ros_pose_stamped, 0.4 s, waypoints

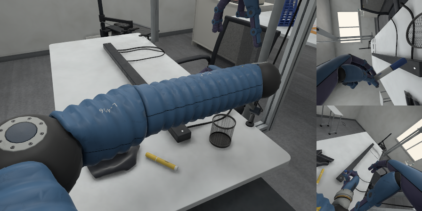R 744 -226 424, 0 0 -100, 100 0 0, 116, tips 15 -27 139, 24 111 142, 6 111 142, -8 31 71. L 830 -168 215, 50 58 -65, -84 50 -20, 14, tips 15 -27 145, 24 -56 142, 6 -57 142, -9 -36 58. Camera 339 182 589, 74 -36 -57, -44 -90 0
right_pose: {position: {x: 0.7436, y: -0.2256, z: 0.4236}, orientation: {x: -0.707, y: -0.707, z: 0.001, w: 0.001}}
right_gripper: {position: 0.1162}
right_thumb: {thumb_x: 0.0150, thumb_y: -0.0272, thumb_z: 0.1387}
right_index: {index_x: 0.0240, index_y: 0.1106, index_z: 0.1423}
right_middle: {middle_x: 0.0061, middle_y: 0.1110, middle_z: 0.1421}
right_ring: {ring_x: -0.0085, ring_y: 0.0313, ring_z: 0.0709}
left_pose: {position: {x: 0.8298, y: -0.1682, z: 0.2145}, orientation: {x: -0.484, y: 0.768, z: 0.123, w: 0.401}}
left_gripper: {position: 0.0142}
left_thumb: {thumb_x: 0.0149, thumb_y: -0.0272, thumb_z: 0.1447}
left_index: {index_x: 0.0238, index_y: -0.0556, index_z: 0.1424}
left_middle: {middle_x: 0.0062, middle_y: -0.0573, middle_z: 0.1419}
left_ring: {ring_x: -0.0095, ring_y: -0.0356, ring_z: 0.0579}

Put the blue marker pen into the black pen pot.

right_pose: {position: {x: 0.7434, y: -0.2258, z: 0.4235}, orientation: {x: -0.707, y: -0.707, z: 0.001, w: 0.000}}
right_thumb: {thumb_x: 0.0150, thumb_y: -0.0270, thumb_z: 0.1387}
right_index: {index_x: 0.0231, index_y: 0.1107, index_z: 0.1422}
right_ring: {ring_x: -0.0088, ring_y: 0.0314, ring_z: 0.0717}
left_pose: {position: {x: 0.8083, y: -0.2515, z: 0.2312}, orientation: {x: -0.357, y: 0.788, z: 0.154, w: 0.478}}
left_gripper: {position: 0.0004}
left_thumb: {thumb_x: 0.0149, thumb_y: -0.0357, thumb_z: 0.1447}
left_index: {index_x: 0.0229, index_y: -0.0507, index_z: 0.1405}
left_middle: {middle_x: 0.0060, middle_y: -0.0541, middle_z: 0.1415}
